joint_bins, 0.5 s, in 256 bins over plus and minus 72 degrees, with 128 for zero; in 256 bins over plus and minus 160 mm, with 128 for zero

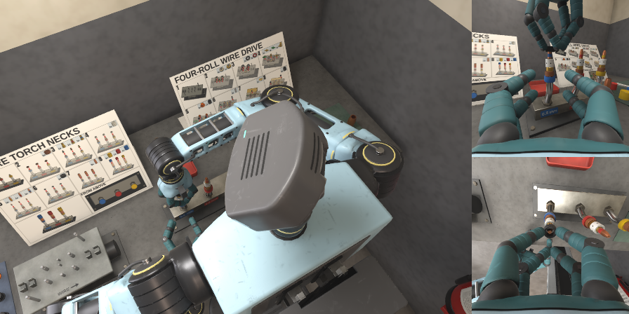R joints 78 -5 -86 91 -102 96 0, 337 123 190, 0 0 -100, 9 -100 0, 14, tips 18 -15 130, 19 15 131, -19 6 130, -19 -5 130. L joints 29 55 -121 112 -101 -91 -141, 290 151 120, 90 -38 22, -39 -92 0, 42, tips 19 29 131, 19 -30 132, -19 -29 131, -19 29 131. Torso joints 780. Base. Camera -88 165 1079, 45 -23 -86, -49 -87 -2

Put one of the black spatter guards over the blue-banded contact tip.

127 128 127 128 127 127 128 0 128 128 128 128 128 128 128 128 128 128 128 128 128 128 128 128 128 128 128 96 128 128 128 128 128 128 128 128 128 128 128 128 128 128 128 128
